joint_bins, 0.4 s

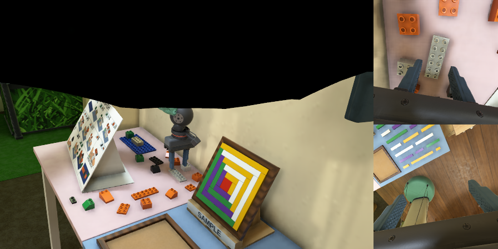R joints 65 71 -41 122 -84 115 -132, 600 -436 617, 0 0 -100, 0 -100 0, 110. L joints 78 44 -118 77 88 -52 -44, 820 393 53, 0 0 -100, -99 -17 0, 48. Torso joints 885. Base. Camera 423 -633 672, 35 86 -38, 93 -35 6

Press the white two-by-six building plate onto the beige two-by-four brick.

128 128 128 128 128 128 128 255 128 127 128 128 128 128 128 110 128 128 128 128
